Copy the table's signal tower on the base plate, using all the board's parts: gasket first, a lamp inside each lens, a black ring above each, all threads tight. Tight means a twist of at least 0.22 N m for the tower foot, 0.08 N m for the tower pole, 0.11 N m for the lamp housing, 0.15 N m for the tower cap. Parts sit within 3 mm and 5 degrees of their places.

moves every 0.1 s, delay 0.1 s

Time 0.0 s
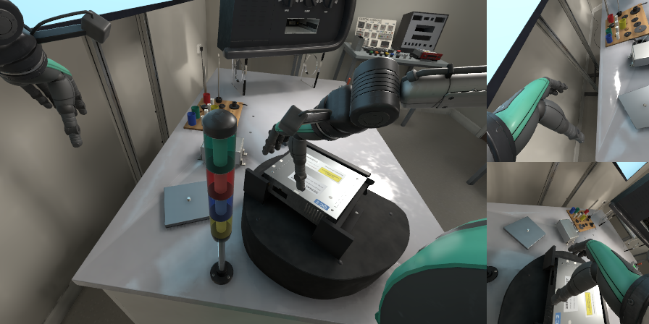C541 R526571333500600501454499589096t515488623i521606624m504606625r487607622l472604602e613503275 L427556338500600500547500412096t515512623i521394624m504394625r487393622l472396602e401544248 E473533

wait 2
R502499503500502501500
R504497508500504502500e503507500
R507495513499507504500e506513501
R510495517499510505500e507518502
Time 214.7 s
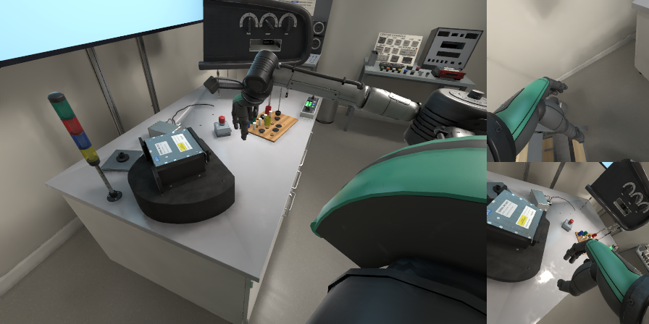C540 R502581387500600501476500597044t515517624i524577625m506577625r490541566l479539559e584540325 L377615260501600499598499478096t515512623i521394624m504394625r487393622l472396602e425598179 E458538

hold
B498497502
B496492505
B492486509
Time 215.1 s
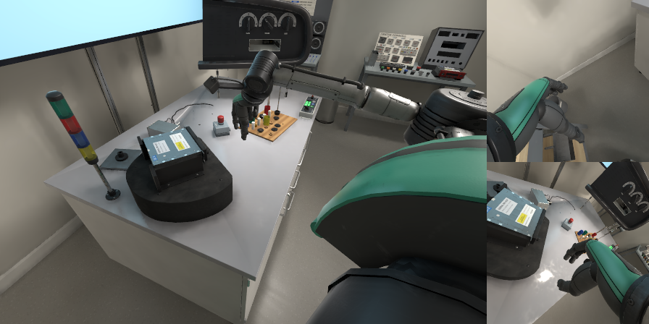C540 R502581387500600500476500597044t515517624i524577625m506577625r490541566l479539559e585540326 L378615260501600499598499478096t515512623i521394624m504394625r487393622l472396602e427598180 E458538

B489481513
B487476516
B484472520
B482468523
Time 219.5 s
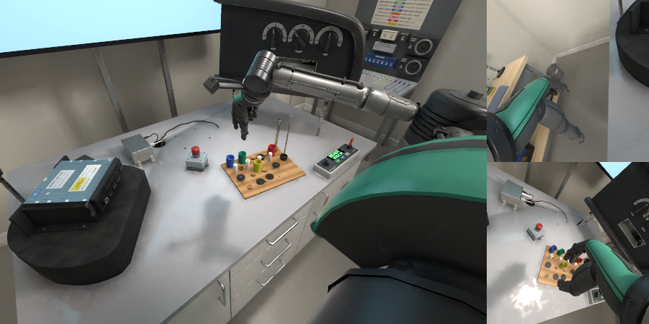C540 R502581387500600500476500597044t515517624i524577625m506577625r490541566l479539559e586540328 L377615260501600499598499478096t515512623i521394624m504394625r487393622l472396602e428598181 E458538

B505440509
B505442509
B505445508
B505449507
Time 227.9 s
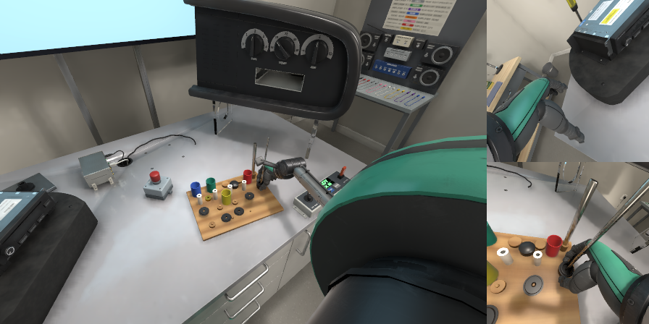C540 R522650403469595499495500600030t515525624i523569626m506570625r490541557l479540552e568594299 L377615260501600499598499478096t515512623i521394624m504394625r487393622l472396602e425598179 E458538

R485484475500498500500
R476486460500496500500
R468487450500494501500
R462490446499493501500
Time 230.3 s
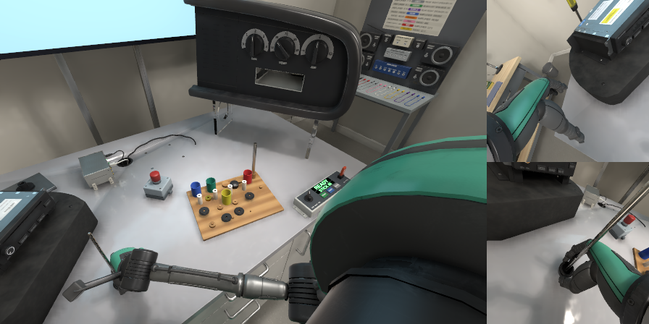C540 R425651309474595484446500584030t515525624i523569626m506570625r490542556l478541551e536605286 L377615260501600499598499478096t515512623i521394624m504394625r487393622l472396602e425598179 E458538

hold
hold
hold
R499506499501500498500e497498505
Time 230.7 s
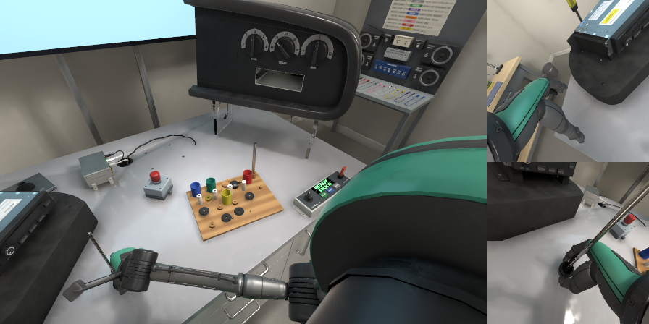C540 R425651309474595484446500584030t515525624i523569626m506570625r490542556l478541551e536605286 L377615260501600499598499478096t515512623i521394624m504394625r487393622l472396602e425598179 E458538

R498512499502500497500e494496510
R498512500502500497500e495497508
R499508500
R500504500
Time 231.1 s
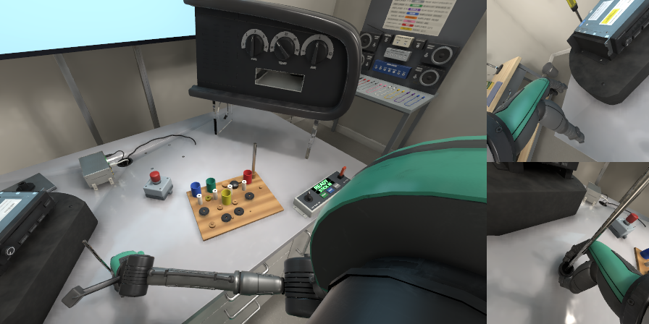C540 R424655309477596486446500584030t515525624i523569626m506570625r490542556l478541551e534604289 L377615260501600499598499478096t515512623i521394624m504394625r487393622l472396602e425598179 E458538

hold
hold
hold
R500500500
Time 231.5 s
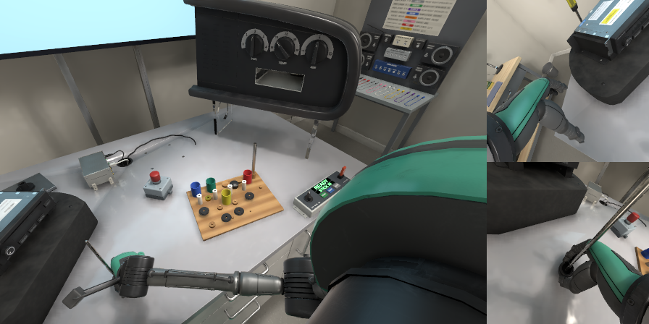C540 R424656309477596486446500584030t515525624i523569626m506570625r490542556l478541551e534604289 L377615260501600499598499478096t515512623i521394624m504394625r487393622l472396602e425598179 E458538

hold
hold
R500501500
hold
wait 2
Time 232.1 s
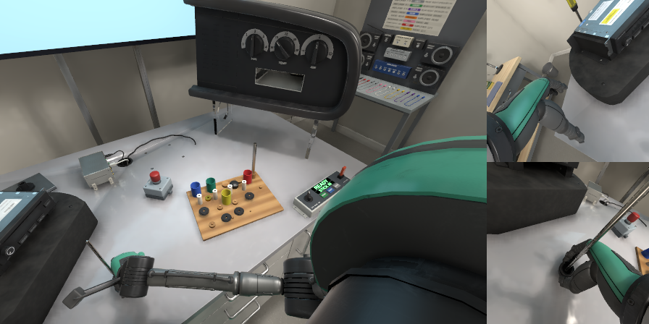C540 R424656309477596486446500584030t515524624i524569625m506570625r490542556l478541551e534604289 L377615260501600499598499478096t515512623i521394624m504394625r487393622l472396602e425598179 E458538

Rt501507499i500497499m500496499
Rt500501500i500499500m500499500
Rt500499500i500501500m500501500
Rt500499500i500502500m500502500
Rt500498500i500502500m500502500
Rt500498500i500503500m500503500
Rt500492500i500508500m500508500r500500503l500499502
Rt500491500i500509500r500499504l501498505
Rr500498507
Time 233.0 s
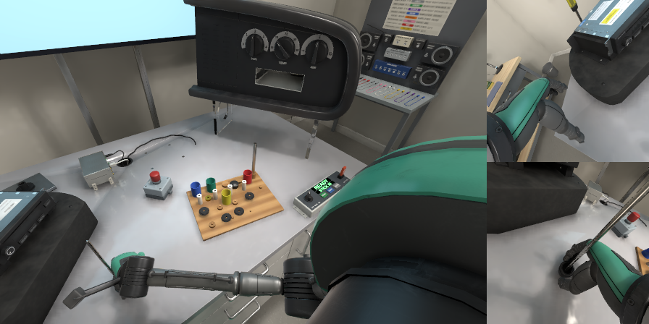C540 R424656309477596486446500584044t515518625i524576626m506578626r490542558l478541553e534604289 L377615260501600499598499478096t515512623i521394624m504394625r487393622l472396602e425598179 E458538

hold
Rr500500504l500500502
Rr500500502l500500502
Rr500500502
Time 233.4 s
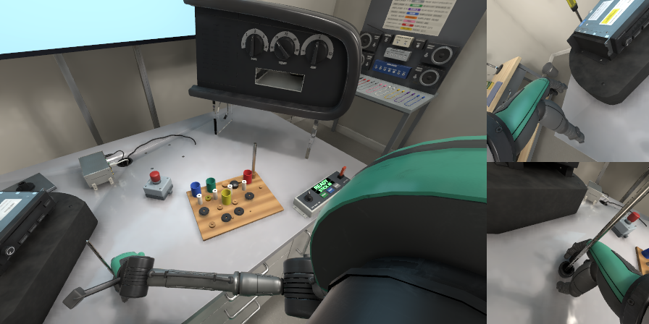C540 R424656309477596486446500584053t515513624i524581626m506580626r490540565l479539558e534604289 L377615260501600499598499478096t515512623i521394624m504394625r487393622l472396602e425598179 E458538

Rl500500502
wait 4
R503497502
R509493505
R513491508
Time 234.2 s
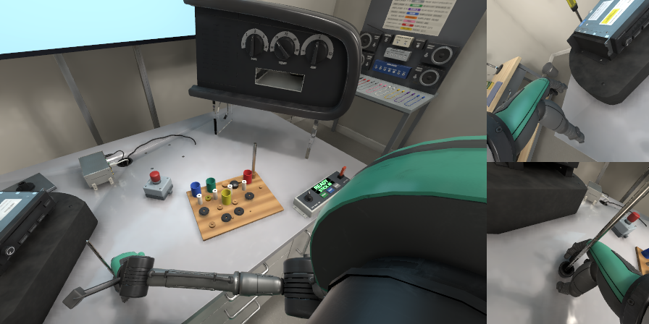C540 R425655309477596486446500584053t515513624i524581626m506580626r490540566l478539559e536604289 L377615260501600499598499478096t515512623i521394624m504394625r487393622l472396602e425598179 E458538

R513490508
R510493506
R505496503
hold
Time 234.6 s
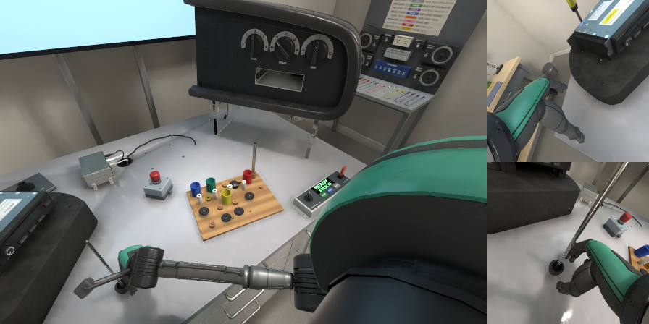C540 R430652312477596486446500584053t515513624i524581626m506580626r490540566l478539559e540604291 L377615260501600499598499478096t515512623i521394624m504394625r487393622l472396602e425598179 E458538

hold
R500500500
hold
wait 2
R509495511
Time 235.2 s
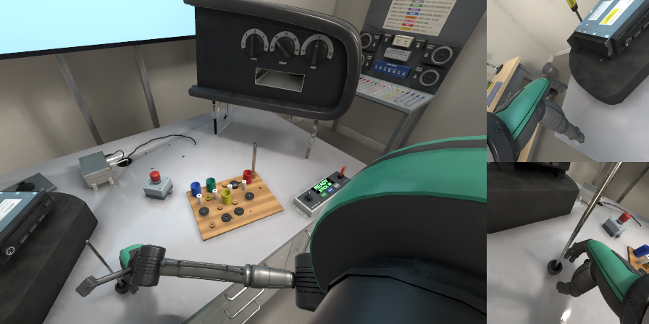C540 R430652312477596486446500584053t515513624i524581626m506580626r490540566l478539559e540604291 L377615260501600499598499478096t515512623i521394624m504394625r487393622l472396602e425598179 E458538

R519490523
R530484537e528489522
R536480544500499499500t500503500i500497500m500497500
R539478549501499499500t500509500i500492500m500491500
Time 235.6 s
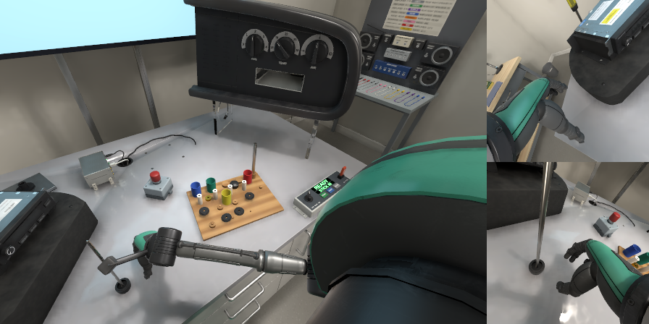C540 R440646325478596486446500584052t515513624i524580626m506580626r490540566l479539559e550600298 L377615260501600499598499478096t515512623i521394624m504394625r487393622l472396602e425598179 E458538

R539478549501499498500t500512500i500488500m500487500
R539478548501499498500t500511500i500489500m500494500
R539478549502499497500t500504500i500494500m500495500
R539480549502499497500t500503500i500497500e527472523
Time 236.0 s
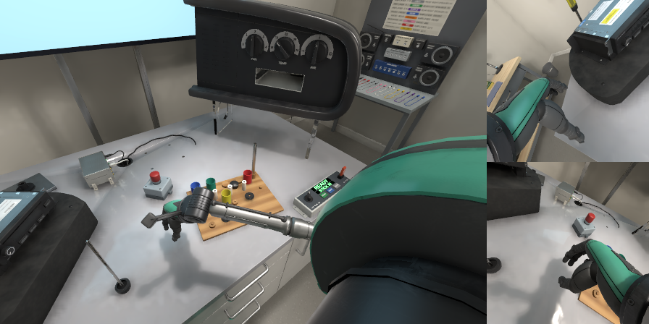C540 R456638345481597488445500583028t515525625i524567626m506569626r490540566l479539559e562591308 L377615260501600499598499478096t515512623i521394624m504394625r487393622l472396602e425598179 E458538

R539479549502499497500t501503499i500497499m500496499
R539479549502498497500t500502500i500499500m500499500
R540480549502498496500
R540480549502498496500i500501500
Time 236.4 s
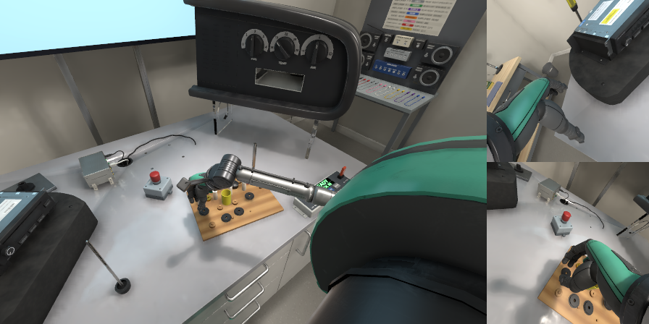C540 R472629365485598490443500582024t515527624i524566626m506567626r490540566l479539559e572579315 L377615260501600499598499478096t515512623i521394624m504394625r487393622l472396602e425598179 E458538

R539480549503499496500
R539480548503499496500
R539480548503499495500
R540479548503498495500
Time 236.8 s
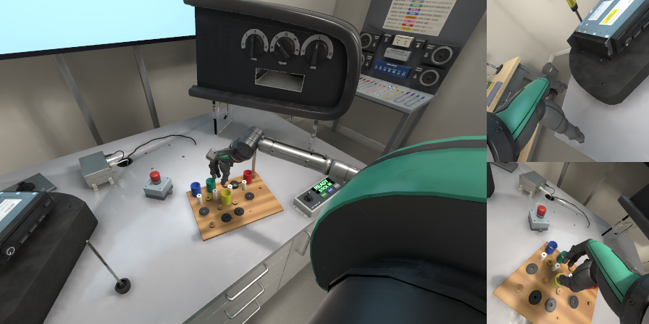C540 R488621385491599494441500581024t515527625i524566625m506567626r490540566l479539559e577570320 L377615260501600499598499478096t515512623i521394624m504394625r487393622l472396602e425598179 E458538

R539478548503498496500
R539477548503499497500
R539477547503500497500
R539478547503499497500
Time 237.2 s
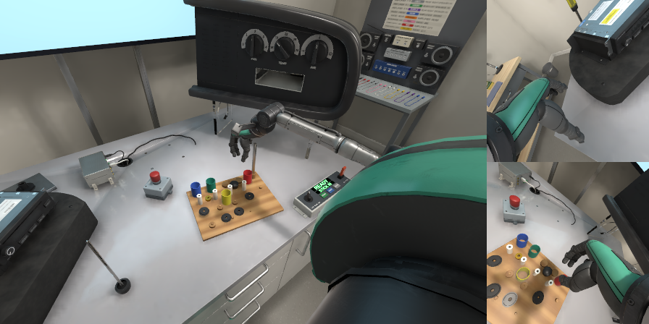C540 R505612405496600497440500580024t515527625i524566625m506567626r490540566l479539559e577564323 L377615260501600499598499478096t515512623i521394624m504394625r487393622l472396602e425598179 E458538

R536479544502499497500
R528485535502499497500
R520492524
R511497512
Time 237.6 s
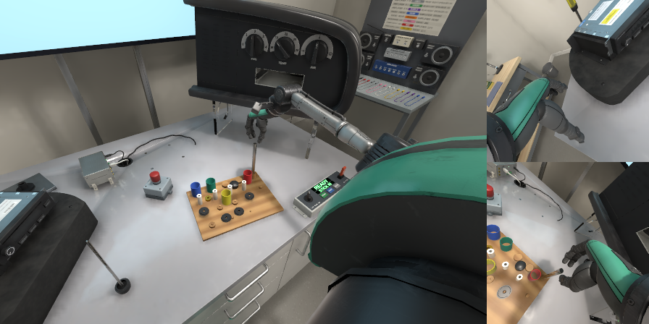C540 R517606420500600499438500579024t515527625i524566625m506567626r490540566l479539559e571562327 L377615260501600499598499478096t515512623i521394624m504394625r487393622l472396602e425598179 E458538

hold
hold
hold
hold
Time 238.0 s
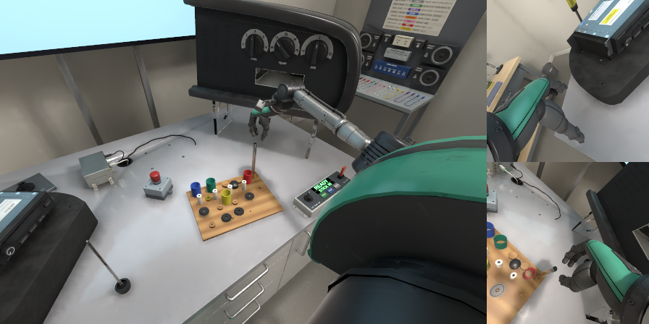C540 R518606421500600500439500579024t515527625i524566625m506567626r490540566l479539559e570562327 L377615260501600499598499478096t515512623i521394624m504394625r487393622l472396602e425598179 E458538

R495512496
R491523493
R492526493
R496519497
R499511499
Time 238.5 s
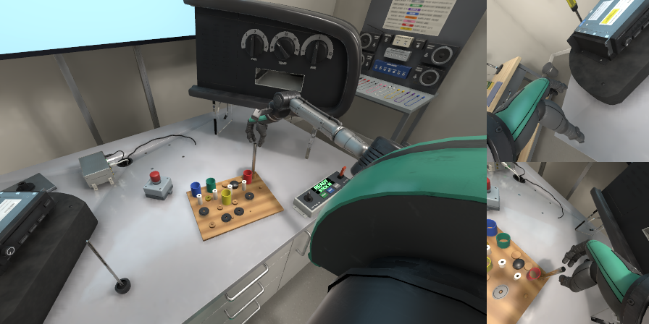C540 R515614419500600500439500579024t515527625i524566625m506567626r490540566l479539559e570565326 L377615260501600499598499478096t515512623i521394624m504394625r487393622l472396602e425598179 E458538

hold
hold
Rt500504500i500498500m500496500
R500500500t500506500i500496500m500494500
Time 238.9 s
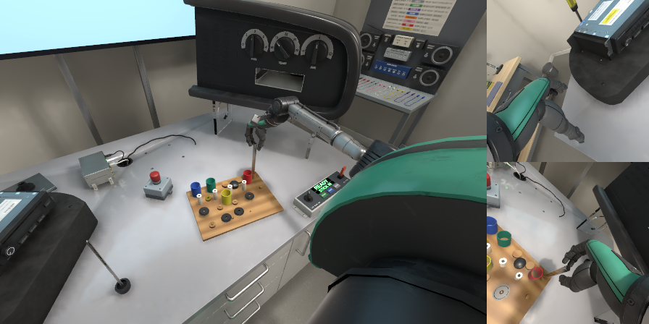C540 R515615419500600500439500579023t515528625i524566625m506566626r490540566l479539559e570565326 L377615260501600499598499478096t515512623i521394624m504394625r487393622l472396602e425598179 E458538

Ri500496500m500494499
Rt500505499i500495500m500494499
Rt500505500i500495500m500494500
Ri500495500
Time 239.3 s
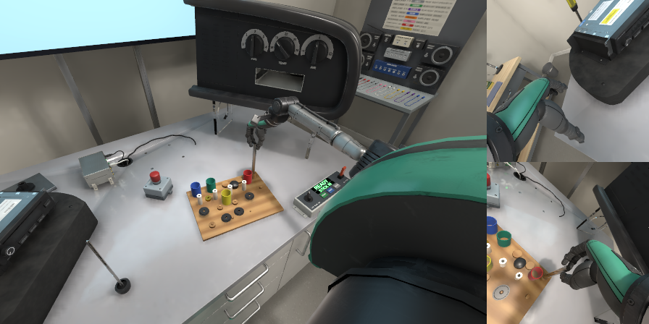C540 R515616419500600500439500579009t515535624i524560625m506558625r490540566l479539559e570565326 L377615260501600499598499478096t515512623i521394624m504394625r487393622l472396602e425598179 E458538

Rt500499500i500495500m500499500
Ri500495500m500501499
Rt500506498i499499499m500497498
Rt501513497i499498499m500494498r500500498l500500498
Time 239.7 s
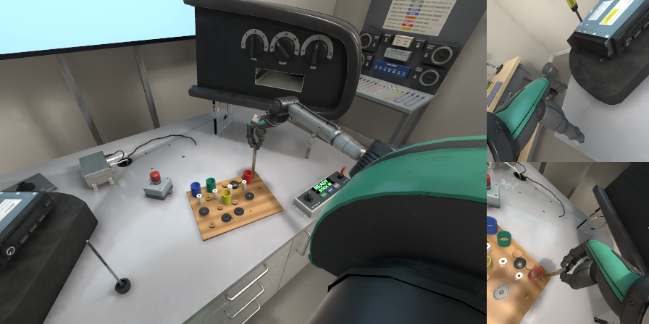C540 R515616419500600500439500579008t515534624i524556626m506557625r490540566l479539559e570565326 L377615260501600499598499478096t515512623i521394624m504394625r487393622l472396602e425598179 E458538

Rt501512497i499499499m500495499r500500497l501500497
Ri499496498m499495498
Rt501510497i499495498m499494498r500500497l501501497
Rt501511497m500494497r500500497
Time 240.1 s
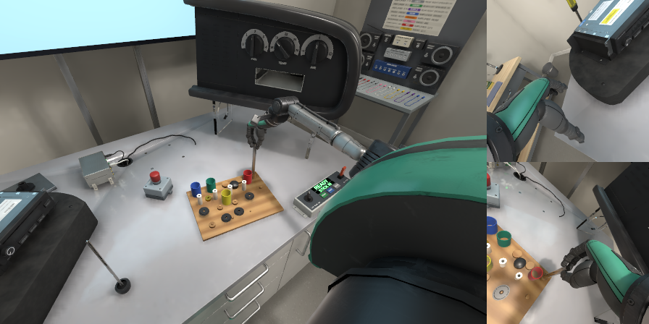C540 R515616419500600500439500579005t515536624i524557625m506556625r490540562l479540556e570565326 L377615260501600499598499478096t515512623i521394624m504394625r487393622l472396602e425598179 E458538

Rl500500498
R500498500i499494498r500500497l500500498
R500490500m499494497l500500498
R500481500t500512496r500501497l500501498
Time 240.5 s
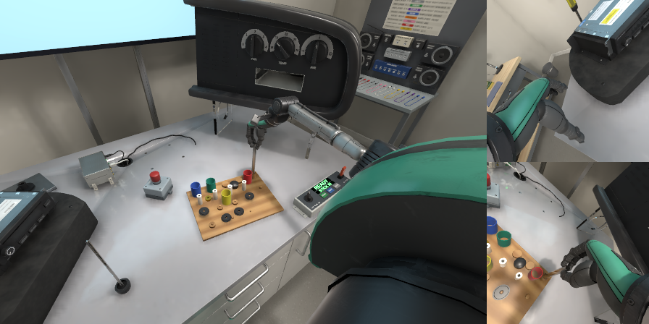C540 R515614419500600500439500579005t516536625i524557625m507556625r491540559l479540553e570565326 L377615260501600499598499478096t515512623i521394624m504394625r487393622l472396602e425598179 E458538

R500473500500499500500m499493497l500501498
R499468499500497500500
R495456495500492500500t501512496r499501499l500501499
R489445490500488500500
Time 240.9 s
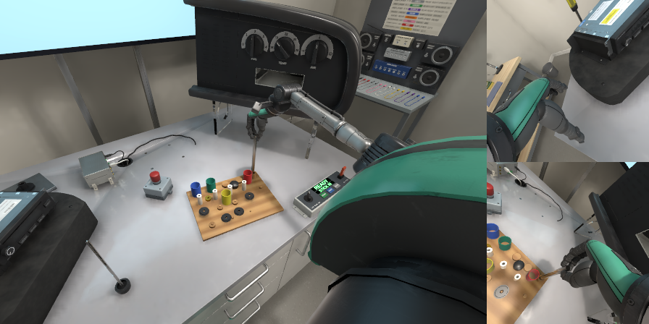C540 R514602418500600500435500576004t515537624i524557625m506555625r490541557l478541551e571561327 L377615260501600499598499478096t515512623i521394624m504394625r487393622l472396602e425598179 E458538

R482438484500487500500t501513495i498493497r499502499
R475439477499487500500t500514495
R470443471499487500500
R466446468499487500500m500494497
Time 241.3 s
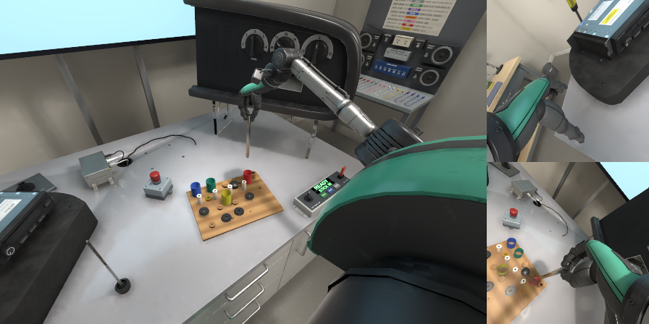C540 R505577409500600500422500563004t515537624i524558625m506555625r490543556l478542551e570556330 L377615260501600499598499478096t515512623i521394624m504394625r487393622l472396602e425598179 E458538

R463451465500488500500e488490508
R460454463500489500500
R460458462499491500500
R460461462499492501500
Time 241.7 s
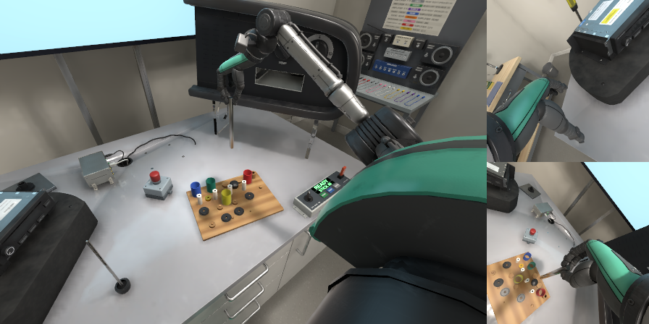C540 R490558394501600501413500550004t515537624i524558625m506555625r490543556l478542551e563552333 L377615260501600499598499478096t515512623i521394624m504394625r487393622l472396602e425598179 E458538

R467470469499493501500
R476479477500495500500
R488489488
R496496496499499500500
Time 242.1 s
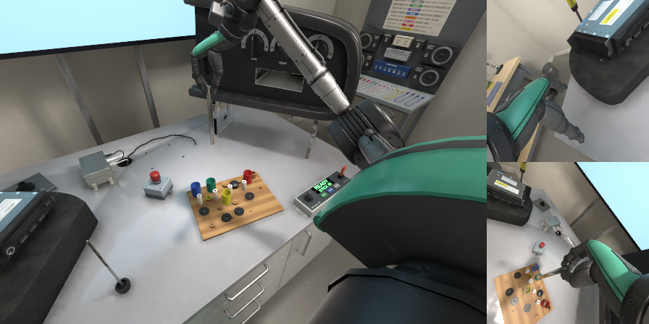C540 R480549384501600501410500544004t515537624i524558625m506555625r490543556l478542551e557550336 L377615260501600499598499478096t515512623i521394624m504394625r487393622l472396602e425598179 E458538

hold
hold
hold
B500503500
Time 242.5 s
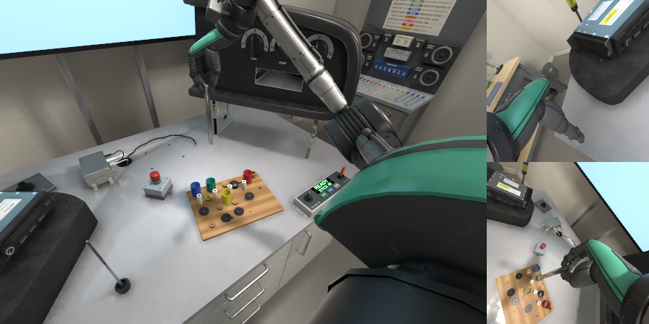C540 R480549384500600500410500544004t515537624i524558625m506555625r490543556l478542551e556550336 L377615260501600499598499478096t515512623i521394624m504394625r487393622l472396602e425598179 E458538

B499507499
B499513498
B499518497
B498524496
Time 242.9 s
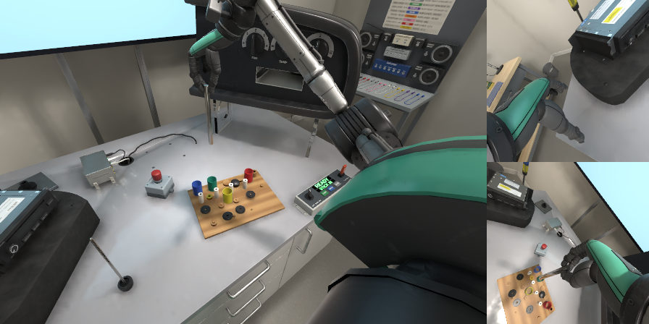C540 R480549384500600499410500544004t515537624i524558625m506555625r490543556l478542551e555550335 L377615260500600499598499478096t515512623i521394624m504394625r487393622l472396602e424598179 E458538

R498499498t500513496m500493497 B497529495
B497535494
B498539493
B497543493
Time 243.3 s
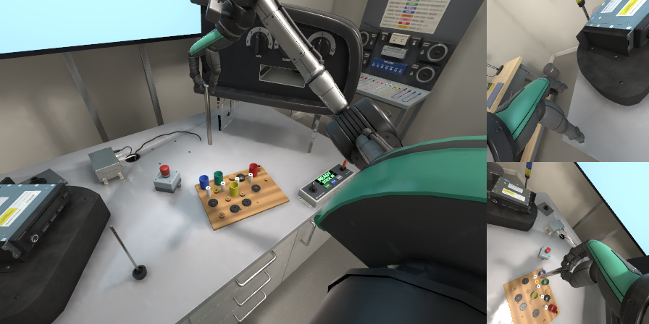C540 R480549384500600500410500544004t515537624i524558625m506555625r490543556l478542551e556550335 L377615260501600499598499478096t515512623i521394624m504394625r487393622l472396602e425598179 E458538

B496547492
B496552492
B496555491
B496557491
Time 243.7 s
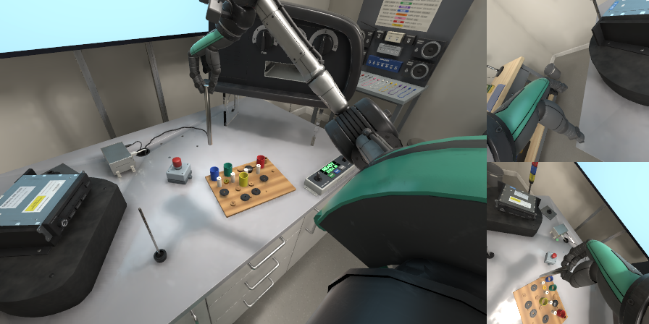C540 R480549384500600499410500544004t515537624i524558625m506555625r490543556l478542551e557550337 L377615260501600499598499478096t515512623i521394624m504394625r487393622l472396602e427598181 E458538

B496560490
B496562490
B495564489
B495564489
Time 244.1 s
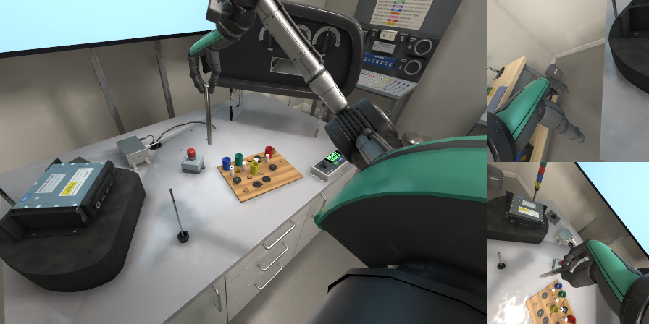C540 R480549384500600500410500544004t515537624i524558625m506555625r490543556l478542551e556550335 L377615260501600499598499478096t515512623i521394624m504394625r487393622l472396602e425598179 E458538

B495565489
B496565489
B496565489
B496563490
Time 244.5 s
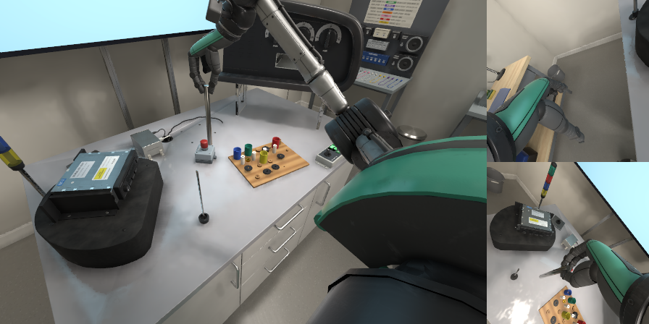C540 R480549384500600500410500544004t515537624i524558625m506555625r490543556l478542551e556550336 L377615260501600499598499478096t515512623i521394624m504394625r487393622l472396602e425598180 E458538

B495562490
Rt499513495 B495560490
B496558490
B496555491
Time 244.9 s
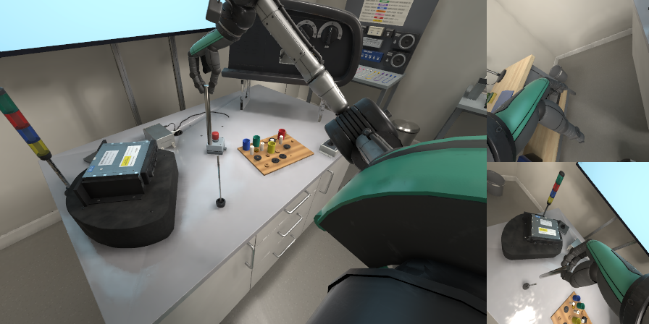C539 R480549384500600500410500544004t515537624i524558625m506555625r490543556l478542551e556550336 L377615260501600499598499478096t515512623i521394624m504394625r487393622l472396602e425598180 E458538

B496552491
B496548492
B497544493
B497539494
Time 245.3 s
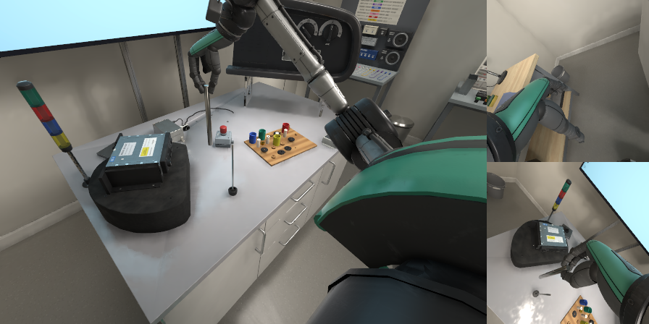C540 R480549384500600500410500544004t515537624i524558625m506555625r490543556l478542551e556550336 L377615260501600499598499478096t515512623i521394624m504394625r487393622l472396602e425598180 E458538

B498534494
B498530495
B498525496
B498519497
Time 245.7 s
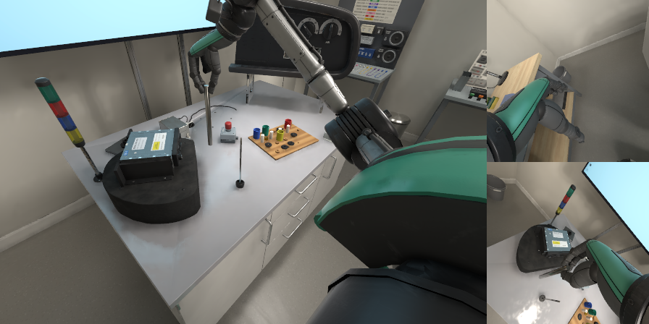C540 R480549384500600500410500544004t515537624i524558625m506555625r490543556l478542551e556550336 L377615260501600499598499478096t515512623i521394624m504394625r487393622l472396602e425598180 E458538

B499513498
B499508499
B501505498
Rt499512496m500492496 B504508495
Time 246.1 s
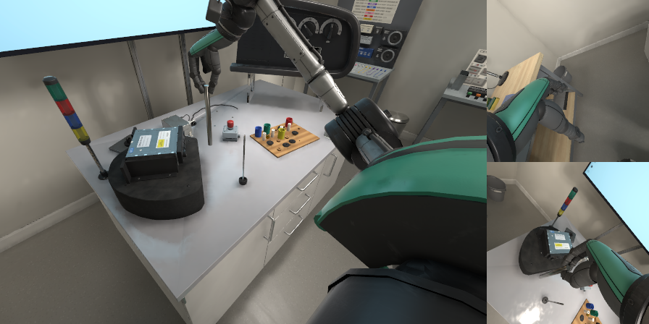C540 R480549384500600500410500544004t515537624i524558625m506555625r490543556l478542551e556550336 L377615260501600499598499478096t515512623i521394624m504394625r487393622l472396602e425598180 E458538

B510516489
Rt499510496i499494498m499493496 B515527481
Rt499508498i499495499m499494497 B521536474
B526544469
